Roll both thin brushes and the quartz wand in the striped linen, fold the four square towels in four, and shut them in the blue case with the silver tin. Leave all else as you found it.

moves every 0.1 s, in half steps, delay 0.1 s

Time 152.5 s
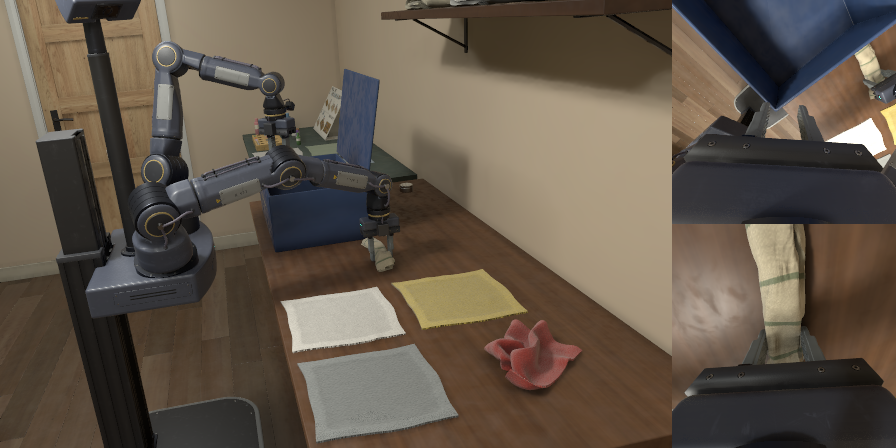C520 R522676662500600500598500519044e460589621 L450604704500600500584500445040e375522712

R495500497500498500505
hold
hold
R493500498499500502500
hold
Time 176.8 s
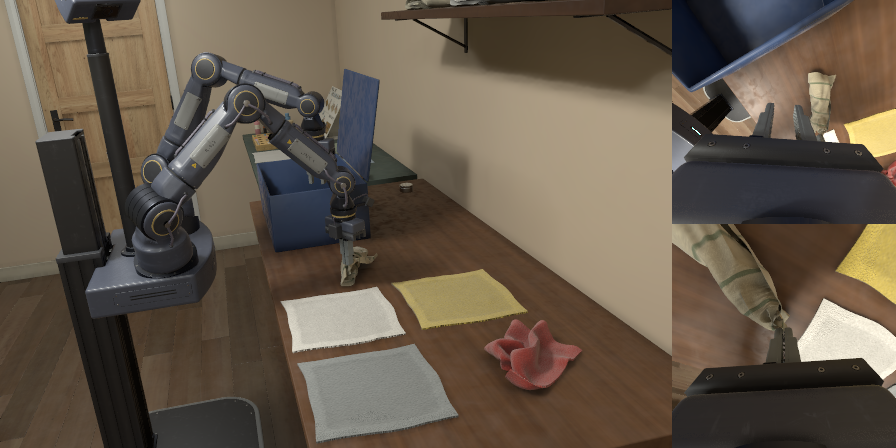C520 R497660622501600500567500425001e441546615 L480619678499600500594501467028e407531695

L571566480500492498500
L569568487500494498495
L567570489500496498500
L565568490500496498500
L569570489500496498500
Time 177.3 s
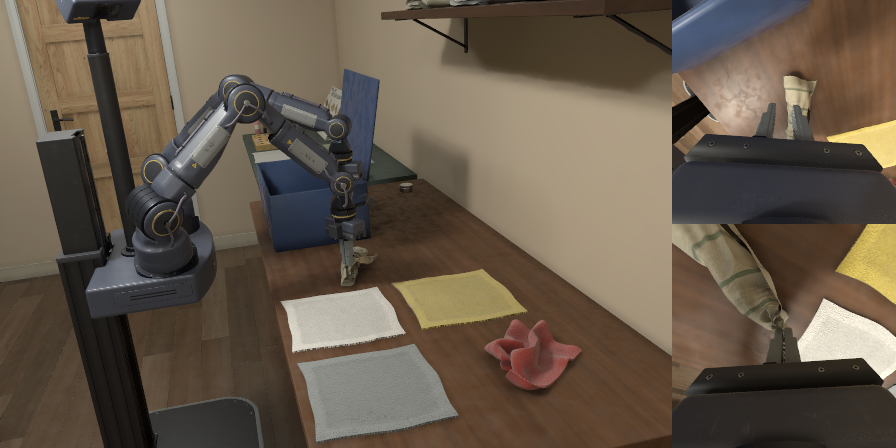C520 R497660622501600500567500425001e441546615 L499637673500600500596500473023e426546687

L567568489500496498496
L558560492500496498500
L548548492500496498500
L534534495
L524524496
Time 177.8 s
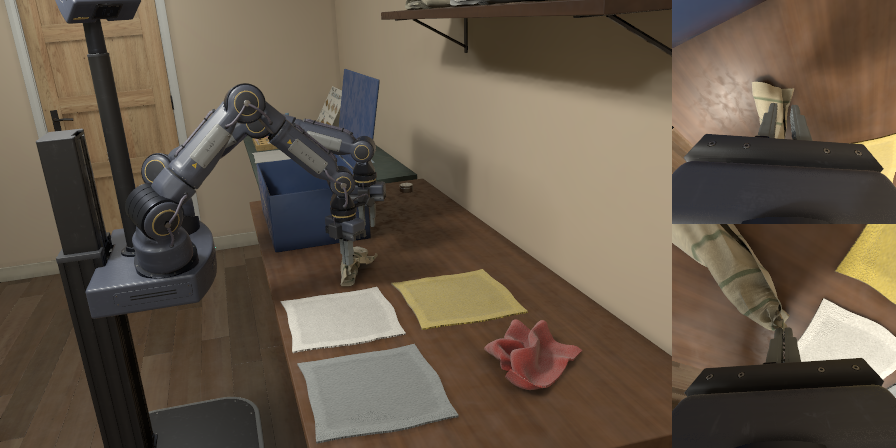C520 R497660622501600500567500425001e441546615 L515653670500600500597500477019e440569682

L512510499
hold
hold
hold
L498500500
hold
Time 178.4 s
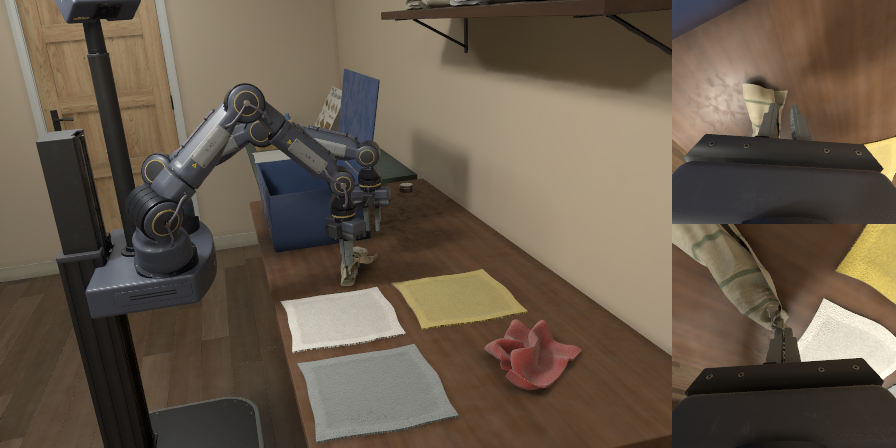C520 R497660622501600500567500425001e441546615 L517655670500600500597500477019e442575681

L498506500
L498512499500504500503
L497520497500508500500
L497528497502510500500
L497538497502512500495
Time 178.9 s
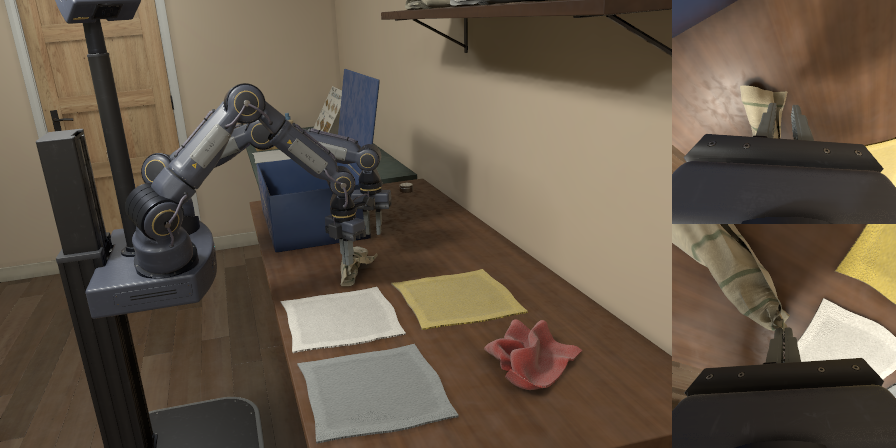C520 R497660622501600500567500425001e441546615 L517659669500600500596500473022e443577681

L497544497500512500500
L497546497500508500500
L498544499500504500500
L498540499
L498534500
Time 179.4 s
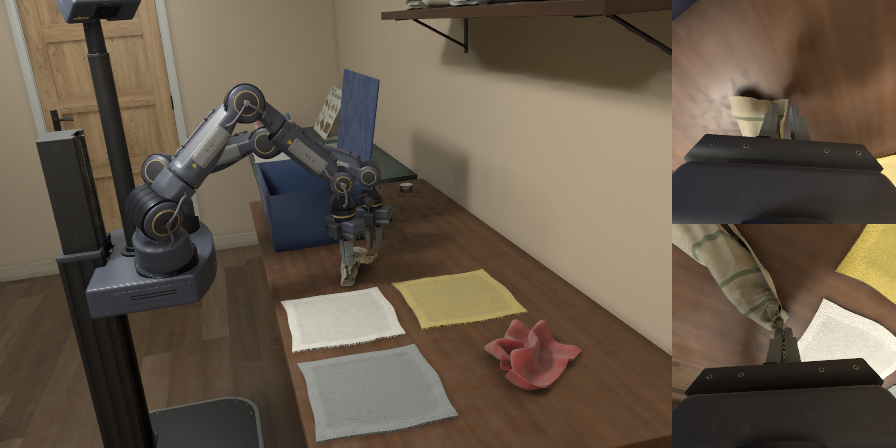C520 R497660622501600500567500425001e441546615 L517671669500600500594500466017e444583680

L498526500
L498516500
hold
L496502501
hold
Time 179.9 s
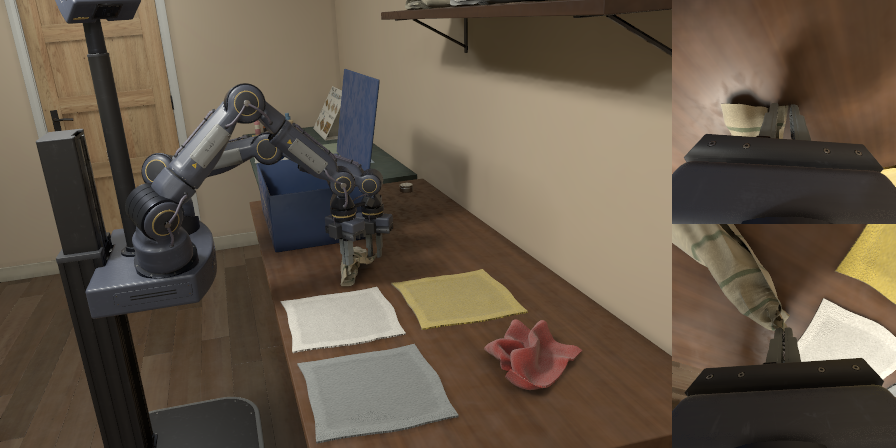C520 R497660622501600500567500425001e441546615 L517676669500600500594500466017e445588680

hold
L498496499500500500493
hold
hold
hold
hold
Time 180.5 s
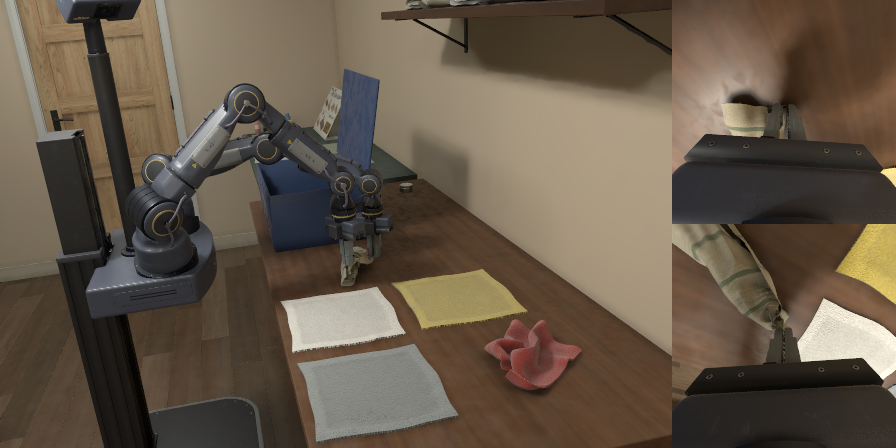C520 R497660622501600500567500425001e441546615 L517676668500600500594500466009e445588680

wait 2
L498498500500500500503
L498498500500500500503
L496500501500500500503
L496500501500500498496
hold
L498496500
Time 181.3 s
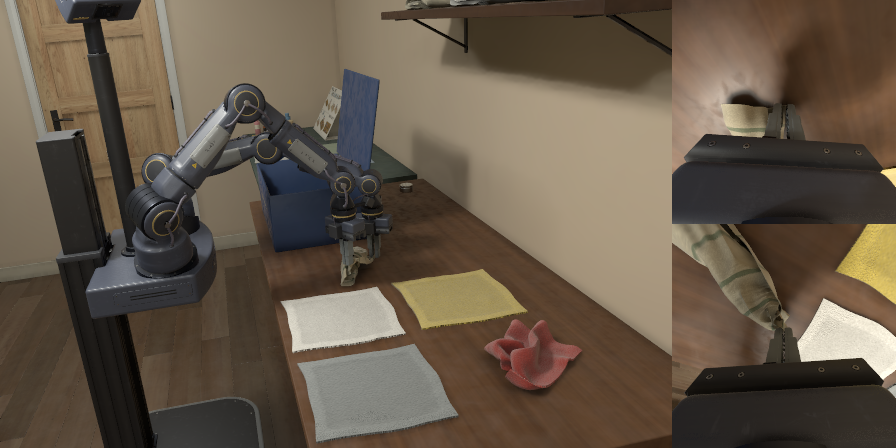C520 R497660622501600500567500425001e441546615 L517676669500600500594500466004e445587680

hold
L498498500500500500497
hold
hold
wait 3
L496496501
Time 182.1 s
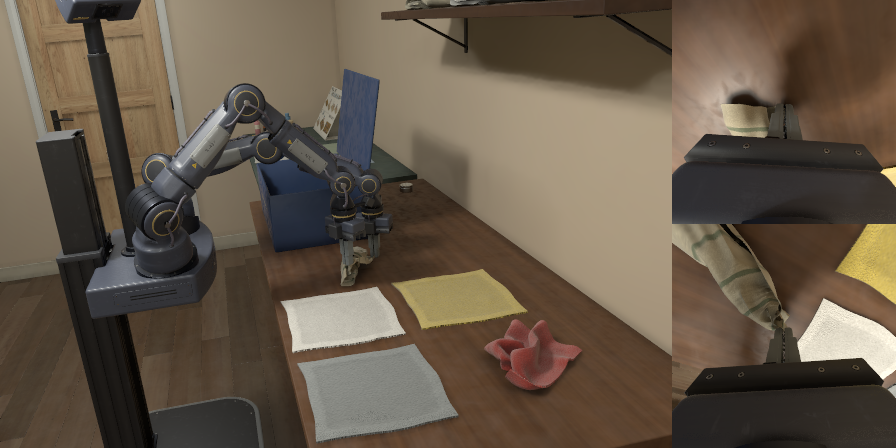C520 R497660622501600500567500425001e441546615 L517676669500600500594500466002e445587680

R500496500500496500500 L496492501
R500494500500494500500 L499488502500498500500
R500494498500492500500 L497484503
R501494498498490500500 L497480505500498500500
R502492500498488500500 L497478505500496500500
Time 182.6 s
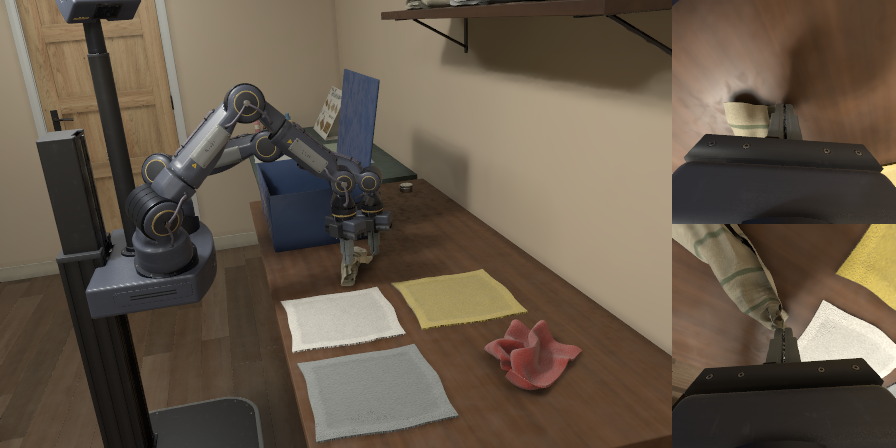C520 R497660622500600500570500429001e441546614 L517674669500600500594500467002e445586680

R502492500500488500500 L497478505
R504492499500488500500 L497476505500496500500
R503492497500486500500 L495476505500496500500
R502492500500486500500 L496476507500496500500
R502492500500488500500 L496476507500496500500
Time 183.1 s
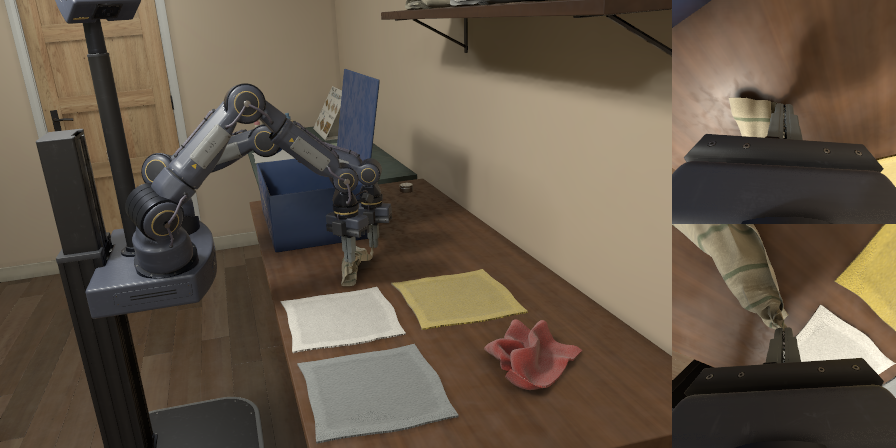C520 R498658622500600500578500437001e441546613 L517668670500600500595500470002e444582681

R502490500500488500500 L493478506500496500500
R502490500500486500500 L491480506500494500500
R502490500500488500500 L489478507500494500500
R502490500500488500500 L487480507500494500500
R502490500500486500500 L487480507500492500500
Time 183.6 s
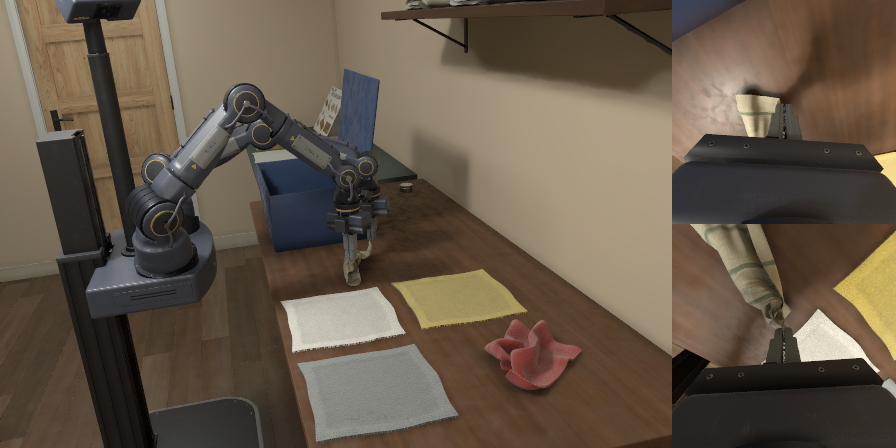C520 R500656621500600500584500446001e441545611 L516663672500600500597500475002e443577682

R502488500500488500500e500502502 L487482507500492500500
R502488500500488500500 L487482507500492500500
R502488501500486500500 L486482510500492500500
R502488500500486500500 L486482510500492500500
R502488500500488500500 L485484508500492500500
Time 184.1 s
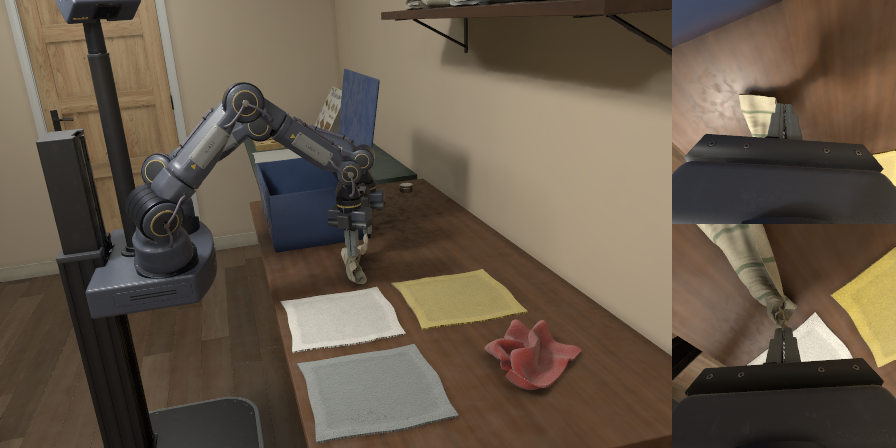C520 R501653621500600500590500457001e441545610 L513658674500600500598500482002e441571684

R502488500500488498500 L485484508500492500500
R502488500500488498500 L485484508500492500500
R502488500500488500500 L487482507500492500500
R502488500500488500500 L487482507500492500500
R502488500500486500500 L485482508500494500500
